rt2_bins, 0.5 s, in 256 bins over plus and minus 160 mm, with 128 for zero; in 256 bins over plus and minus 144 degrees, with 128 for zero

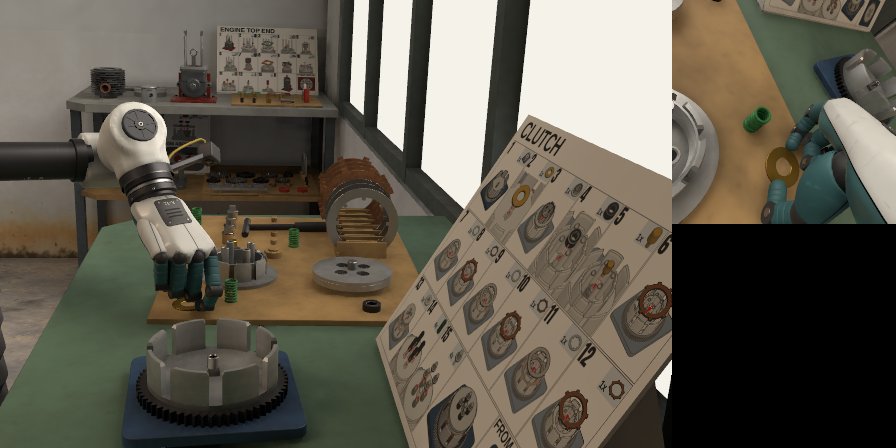R 331 -484 805, -1 0 -100, 25 -97 0, 19, tips 17 22 107, 17 69 108, 6 44 66, -10 41 58, -21 39 53. Base. Camera 57 -1351 1175, 46 84 -28, 88 -47 4

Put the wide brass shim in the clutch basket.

0 128 127 137 128 128 128 242 128 128 128 128 128 128 128 129 127 128 128 128 128 128 128 128 128 128
